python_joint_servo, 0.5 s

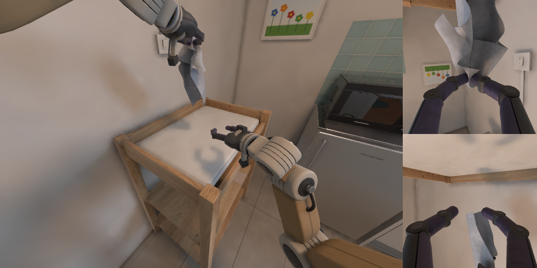R joints 30 4 -14 134 -25 -85 -56, 517 -165 1048, 95 17 -26, -18 98 0, 36, tips 0 -26 146, 0 26 147. L joints 133 -10 -89 43 -52 -10 35, 615 -75 1315, 88 -40 -26, 42 91 1, 0, tips 0 9 145, 0 -8 146. Torso joints 416. Head -10 33. Camera 118 -17 1305, 82 -15 -55, -17 -98 0
right.servo_j([0.529, 0.070, -0.242, 2.338, -0.428, -1.476, -0.975])
right.gripper.move(0.036)
right.move_thumb(0.000, -0.026, 0.146)
right.move_index(0.000, 0.026, 0.147)
left.servo_j([2.325, -0.182, -1.550, 0.757, -0.905, -0.176, 0.617])
left.gripper.move(0.000)
left.move_thumb(0.000, 0.009, 0.145)
left.move_index(0.000, -0.008, 0.146)
torso.move(0.416)
head.move(-0.175, 0.578)

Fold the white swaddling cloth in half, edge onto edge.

right.servo_j([0.887, 0.351, -0.643, 2.203, -0.551, -1.529, -0.330])
right.gripper.move(0.069)
right.move_thumb(0.000, -0.043, 0.146)
right.move_index(0.000, 0.042, 0.147)
left.servo_j([2.325, -0.181, -1.550, 0.758, -0.904, -0.177, 0.617])
left.move_thumb(0.000, 0.002, 0.142)
left.move_index(0.000, 0.002, 0.142)
